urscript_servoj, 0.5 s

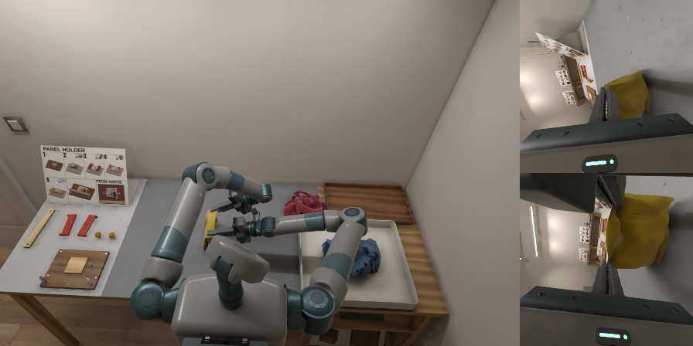R joints 81 29 -106 117 -106 0 -91, 483 150 141, -1 97 -25, 0 -25 -97, 3. L joints 110 -8 -138 81 -75 104 72, 613 152 142, 0 86 -50, 0 -50 -86, 4. Torso joints 655. Base. Camera -355 -85 1349, 71 2 -70, 5 -100 2
servoj([1.4196, 0.5143, -1.8534, 2.0387, -1.8457, 0.0031, -1.5880]) # right
rq_move(250) # right
servoj([1.9113, -0.1389, -2.4115, 1.4105, -1.3088, 1.8164, 1.2542]) # left
rq_move(248) # left
set_torso([0.655])
set_base([0.000, 0.000, 0.0000])

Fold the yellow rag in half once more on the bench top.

servoj([1.5440, 0.4787, -1.7819, 2.0896, -1.8201, 0.3565, -1.4441]) # right
rq_move(254) # right
servoj([1.9599, -0.0580, -2.3516, 1.4775, -1.2995, 1.7442, 1.2507]) # left
rq_move(255) # left
set_base([0.000, 0.000, -0.0001])
